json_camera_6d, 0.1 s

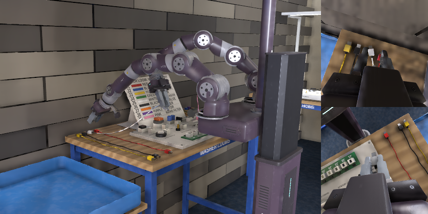R 21 -13 1593, 28 90 -34, -86 8 -50, 17. L -347 66 1753, -56 66 50, 55 -16 82, 32. Base. Camera 479, 1 -98 -20
{"right": {"position": [0.021, -0.013, 1.593], "rotation": [0.419, -0.433, -0.798, -0.863, 0.085, -0.499], "gripper": 0.017}, "left": {"position": [-0.347, 0.066, 1.753], "rotation": [-0.619, -0.736, 0.275, 0.552, -0.158, 0.819], "gripper": 0.032}, "base": [0.000, 0.000, 0.000]}

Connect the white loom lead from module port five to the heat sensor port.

{"right": {"position": [0.021, -0.013, 1.593], "rotation": [0.419, -0.433, -0.798, -0.863, 0.085, -0.499], "gripper": 0.000}, "left": {"position": [-0.351, 0.075, 1.754], "rotation": [-0.600, -0.759, 0.253, 0.544, -0.156, 0.824], "gripper": 0.032}, "base": [0.000, 0.000, 0.000]}
